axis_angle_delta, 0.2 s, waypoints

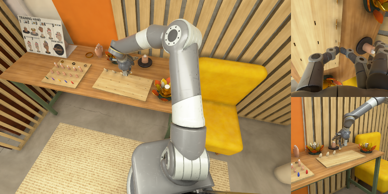R 734 141 105, 34 -16 -93, 83 -42 37, 0, tips 0 -11 175, 30 109 169, 0 9 177, -30 111 168. Base. Head -10 56. Camera 10 144 804, 55 -10 -83, -17 -98 0

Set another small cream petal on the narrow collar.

position: 0.0 0.0 4.3; rotation: -0.60 -0.06 -0.80 0.7; thumb: 0.0 0.8 -0.4; index: 0.0 -1.1 0.6; middle: 0.0 -1.3 -0.6; ring: 0.0 -0.6 0.4
base: 0.0 0.0 0.0
head: -0.1 0.0
